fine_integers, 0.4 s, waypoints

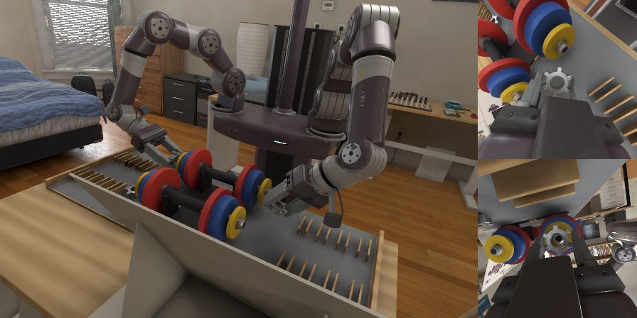R 387 -175 83, -2 90 -44, -100 0 4, 52. L 434 181 88, -9 -63 -77, -54 68 -50, 52. Base. Camera 979 330 455, -81 -39 -43, -47 88 9
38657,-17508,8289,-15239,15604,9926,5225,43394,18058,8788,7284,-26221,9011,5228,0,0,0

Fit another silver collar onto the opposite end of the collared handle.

38611,-17495,8334,-15213,15625,9940,4230,41362,18667,9070,-652,-26652,13565,4226,-24,58,3
